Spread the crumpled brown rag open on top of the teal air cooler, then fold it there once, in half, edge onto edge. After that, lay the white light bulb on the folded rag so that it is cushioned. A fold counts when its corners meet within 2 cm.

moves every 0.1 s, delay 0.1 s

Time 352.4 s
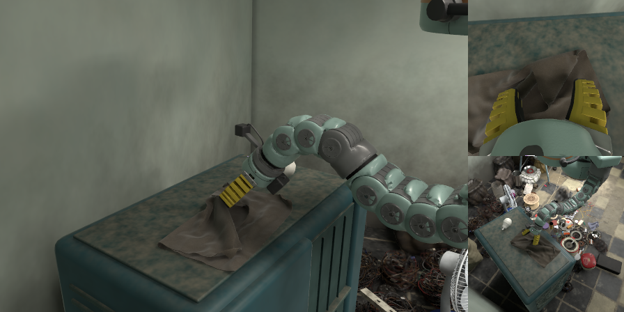C520 R502590452446575539552493585070e560569409

R496514504
R497514504
R498508503
R500502501
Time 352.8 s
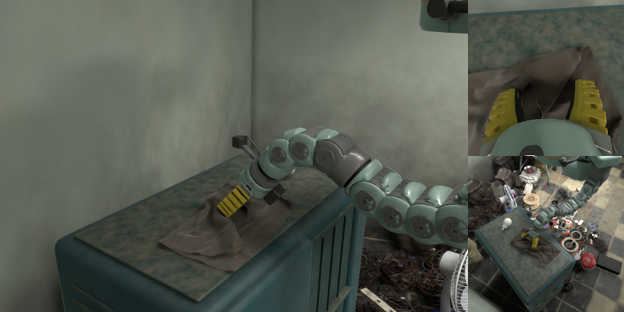C520 R500597454446575539552493585070e560571410

hold
hold
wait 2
R500500501499500499495
R499501502498500499491
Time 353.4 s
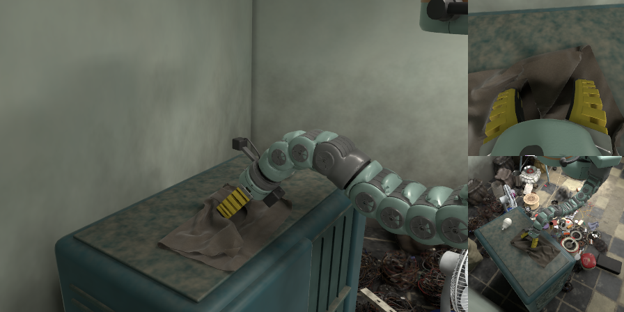C520 R500597454446574539552493585070e560572410

R499501503499499499500
R500501503499499499486
R500500504499499499500
R500499504499499499486
